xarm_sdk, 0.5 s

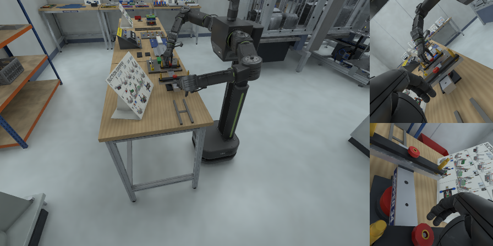R 448 -153 1010, 1 0 -100, 59 81 1, 51, tips 13 7 104, 20 71 105, 5 71 105, -8 34 53, -18 34 48. L 445 355 1070, 0 -34 -94, -1 94 -34, 52, tips 13 -7 105, 20 -71 106, 6 -72 105, -9 -34 55, -18 -33 50. Base. Camera 655 1177 1595, -19 -71 -67, -97 23 2
right.set_servo_cartesian([447.5, -153.1, 1010.3, 179.6, 0.1, 143.7])
right.set_gripper_position(543)
right.move_thumb(12.7, 7.1, 104.4)
right.move_index(19.7, 71.3, 105.2)
right.move_middle(5.2, 71.0, 105.1)
right.move_ring(-8.5, 34.3, 52.8)
right.move_little(-18.3, 33.7, 48.1)
left.set_servo_cartesian([445.2, 354.8, 1070.1, -160.1, -0.4, -179.8])
left.set_gripper_position(548)
left.move_thumb(12.6, -7.0, 104.7)
left.move_index(19.7, -71.4, 105.6)
left.move_middle(5.8, -71.7, 105.4)
left.move_ring(-8.8, -34.2, 55.5)
left.move_little(-17.6, -33.0, 49.8)
base.move(0.0, 0.0, 0.0)

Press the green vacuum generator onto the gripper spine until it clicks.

right.set_servo_cartesian([447.8, -153.0, 1022.8, 179.6, 0.1, 143.7])
right.set_gripper_position(540)
right.move_thumb(12.7, 7.5, 104.4)
right.move_index(19.7, 71.4, 105.2)
right.move_middle(4.9, 71.4, 105.1)
right.move_ring(-8.5, 33.3, 55.0)
right.move_little(-17.5, 32.7, 49.9)
left.set_servo_cartesian([445.2, 354.9, 1070.1, -160.1, -0.4, -179.8])
left.set_gripper_position(550)
left.move_thumb(12.7, -6.6, 104.7)
left.move_index(19.7, -71.6, 105.6)
left.move_middle(5.8, -71.8, 105.4)
left.move_little(-17.4, -33.0, 49.8)
base.move(-0.1, -0.1, 0.0)
